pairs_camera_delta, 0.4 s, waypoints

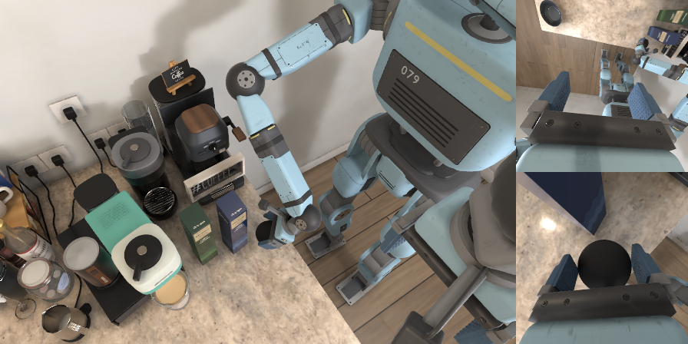R 30 183 1064, -61 33 72, 19 -82 54, 86. L 179 110 346, -2 55 84, -52 -72 46, 94. Camera 1076, 2 -55 -84

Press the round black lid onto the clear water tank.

R: position x=+1 y=-7 z=-11 rotation rx=+0.1 ry=-0.1 rz=+0.1 grip=-15 | L: position x=+0 y=+0 z=+0
